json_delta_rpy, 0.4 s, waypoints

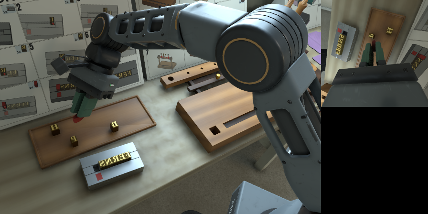R 588 -61 862, 6 62 -79, 98 -18 -7, 10. Camera 332 273 1389, 14 -63 -76, -91 -39 15

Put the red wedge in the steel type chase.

{"arm": {"position": {"x": -9.4, "y": 9.4, "z": 0.2}, "rotation": {"roll": -5.8, "pitch": 10.9, "yaw": -11.3}, "grip": 0.08}}
